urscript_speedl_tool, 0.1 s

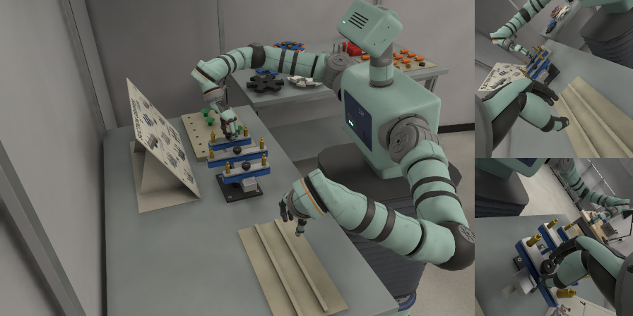R -47 622 995, 0 100 0, 57 0 -82, 33, tips 13 16 105, 17 62 105, 3 63 105. L 110 611 584, 0 100 0, 31 0 -95, 36, tips 13 -15 104, 18 -64 105, 3 -63 105. Base. Camera 750, -2 58 81, 100 3 0

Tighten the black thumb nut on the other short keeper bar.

speedl(in_tool([0.000, 0.000, 0.000, 0.00, 0.00, 0.00]), a=5) # right
rq_move(148) # right
set_thumb([0.000, 0.000, 0.000]) # right
set_index([0.000, 0.000, 0.000]) # right
set_middle([0.000, 0.000, 0.000]) # right
speedl(in_tool([0.000, 0.000, 0.000, 0.00, 0.00, 0.00]), a=5) # left
rq_move(141) # left
set_thumb([0.000, 0.000, 0.000]) # left
set_index([0.000, 0.000, 0.000]) # left
set_middle([0.000, 0.000, 0.000]) # left
set_base([0.000, 0.000, 0.00])
